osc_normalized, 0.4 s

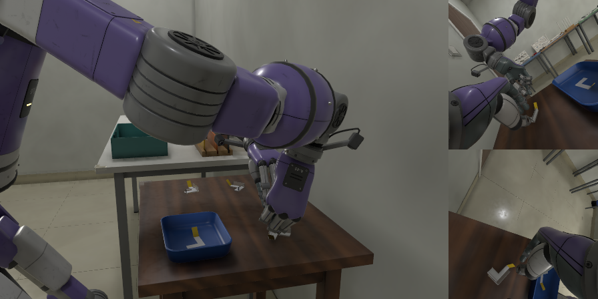R 478 -158 55, -9 63 -77, -44 -72 -54, 0, tips 15 35 124, 16 58 125, 6 43 74, -10 40 66. L 492 -66 58, 2 -40 -92, -2 92 -40, 12, tips 15 -33 125, 23 -60 125, 6 -60 125, -10 -40 66. Base. Camera 256 -712 331, 21 95 -23, 98 -22 0

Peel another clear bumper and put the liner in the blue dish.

[0.017, -0.011, -0.039, -0.074, 0.038, -0.066, 0.99, 0.000, 0.000, 0.000, 0.000, 0.000, 0.000, 0.000, 0.000, 0.000, 0.000, 0.000, 0.000, 0.033, -0.040, -0.003, -0.014, 0.025, 0.063, 0.74, 0.000, 0.000, 0.000, 0.000, 0.000, 0.000, 0.000, 0.000, 0.000, 0.000, 0.000, 0.000, 0.000, 0.000, 0.000]
